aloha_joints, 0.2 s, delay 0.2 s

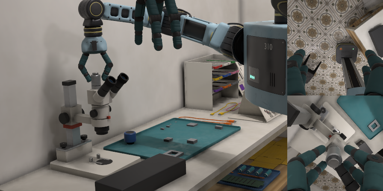R joints 121 62 -109 79 102 -101 -155, 503 -408 318, 0 0 -100, -99 15 0, 34, tips 19 -25 131, 19 25 131, -19 25 131, -19 -25 131. L joints 132 34 -102 66 -63 115 -56, 495 237 484, 0 0 -100, 0 -100 0, 112, tips 19 66 131, 19 -66 131, -19 -66 131, -19 66 131. Torso joints 680. Base. Camera 773 1108 567, -27 -94 -20, -96 28 -5
[2.305, 0.600, -1.780, 1.150, -1.094, 2.007, -0.979, 1.00, 0.019, 0.066, 0.131, 0.019, -0.066, 0.131, -0.019, -0.066, 0.131, -0.019, 0.066, 0.131, 2.104, 1.076, -1.903, 1.385, 1.785, -1.758, -2.704, 0.31, 0.019, -0.025, 0.131, 0.019, 0.025, 0.131, -0.019, 0.025, 0.131, -0.019, -0.025, 0.131, 0.680, 0.000, 0.000, 0.000]

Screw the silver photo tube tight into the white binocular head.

[2.305, 0.600, -1.780, 1.149, -1.094, 2.007, -0.979, 1.00, 0.019, 0.066, 0.131, 0.019, -0.066, 0.131, -0.019, -0.066, 0.131, -0.019, 0.066, 0.131, 2.103, 1.074, -1.902, 1.381, 1.786, -1.759, -2.706, 0.13, 0.019, -0.013, 0.131, 0.019, 0.013, 0.131, -0.019, 0.013, 0.131, -0.019, -0.014, 0.131, 0.680, 0.000, 0.000, 0.000]
